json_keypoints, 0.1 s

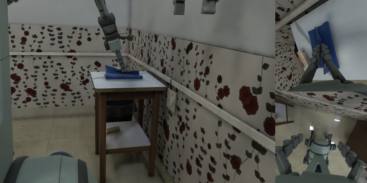R 479 54 777, 0 0 -100, 0 -100 0, 116. L 473 713 532, 37 20 -91, -9 -96 -25, 3. Camera 246 -413 761, 25 92 -29, 97 -25 5
{"right": {"points": [478.4, 53.7, 896.8, 478.5, 121.8, 776.9, 478.5, -14.2, 776.7]}, "left": {"points": [428.7, 688.6, 641.2, 471.5, 702.1, 529.3, 473.6, 724.2, 535.1]}}

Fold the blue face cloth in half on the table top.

{"right": {"points": [478.5, 53.8, 896.7, 478.6, 121.8, 776.7, 478.5, -14.2, 776.6]}, "left": {"points": [429.9, 704.1, 630.2, 473.5, 726.8, 520.3, 475.1, 745.7, 526.7]}}
